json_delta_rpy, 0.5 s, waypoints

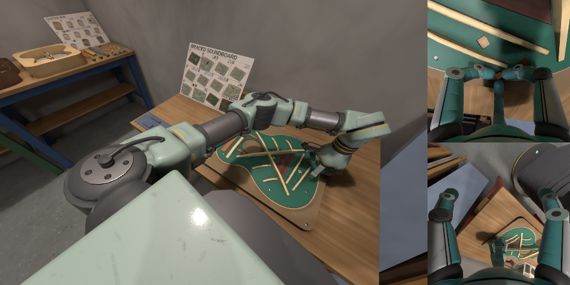R 332 -301 219, 0 1 -100, -35 94 0, 142, tips 0 -82 147, 71 41 147, -71 41 147. L 554 -36 26, 0 0 -100, 61 80 0, 15, tips 0 15 133, 14 -8 133, -13 -7 133. Base. Head 45 50. Camera 81 52 528, 45 46 -77, 71 -71 0

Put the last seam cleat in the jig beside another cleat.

{"right": {"position": {"x": -0.1, "y": 0.0, "z": 0.0}, "index": {"index_x": 0.0, "index_y": -0.1, "index_z": 0.0}, "middle": {"middle_x": 0.0, "middle_y": -0.1, "middle_z": 0.0}}, "left": {"position": {"x": -0.2, "y": 0.4, "z": 7.0}, "grip": 0.13, "thumb": {"thumb_x": 0.0, "thumb_y": 2.5, "thumb_z": 0.0}, "index": {"index_x": 2.4, "index_y": -1.3, "index_z": -0.1}, "middle": {"middle_x": -1.6, "middle_y": -1.3, "middle_z": 0.0}}, "base": {"forward": 0.0, "left": -0.2, "turn_left": 0.0}}
